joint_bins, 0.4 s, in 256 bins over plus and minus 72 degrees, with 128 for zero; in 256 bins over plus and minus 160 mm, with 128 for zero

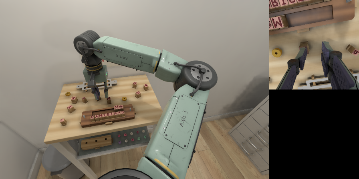R joints 49 103 -76 110 -73 99 -106, 665 61 68, 0 0 -100, 18 98 0, 30. Torso joints 583. Base. Camera 237 -16 478, 72 -14 -68, -19 -98 0

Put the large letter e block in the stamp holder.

123 127 127 123 126 129 102 63 128 128 128 128
